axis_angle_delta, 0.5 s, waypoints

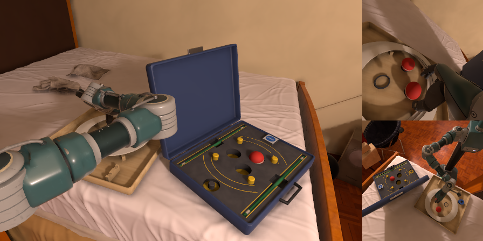R 633 -171 86, 0 0 -100, 89 -45 0, 71, tips 15 4 124, 24 89 126, 6 90 125, -10 40 66, -21 39 59. Base. Camera -179 -452 648, 85 2 -53, 5 -100 4

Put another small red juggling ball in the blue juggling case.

position: 0.1 -0.2 -2.0; gripper: 7.2; thumb: 0.0 0.0 0.0; index: 0.0 0.0 0.0; middle: 0.0 0.0 0.0; ring: 0.0 0.0 0.0; little: 0.0 0.0 0.0
